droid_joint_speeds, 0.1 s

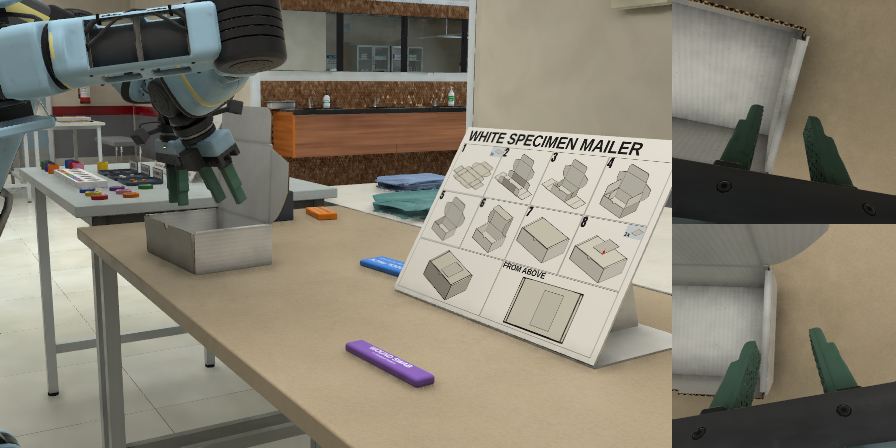R joints 126 37 -108 130 61 -75 84, 456 -117 143, 46 6 -88, 24 -97 6, 46. L joints 134 31 -122 109 -81 64 -109, 467 144 106, 1 0 -100, 0 100 0, 38. Torso joints 424. Base. Camera -138 -1355 331, 54 82 -17, 83 -55 0

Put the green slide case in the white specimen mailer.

[0.12, 0.33, -0.02, 0.03, 0.32, 0.20, -0.93, 0.56, 0.26, 0.19, -0.03, 0.37, -0.22, 0.02, 0.46, 0.63, 0.000, 0.000, 0.000, 0.00]
